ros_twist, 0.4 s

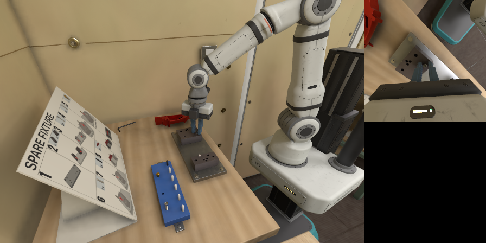R 409 -186 61, -1 0 -100, -63 78 1, 16. Camera 722 318 473, -38 -76 -53, -89 46 -2

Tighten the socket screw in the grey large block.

twist: {linear: {x: 0.000, y: 0.000, z: 0.000}, angular: {x: 0.00, y: -0.01, z: 2.16}}
gripper: {position: 0.016}
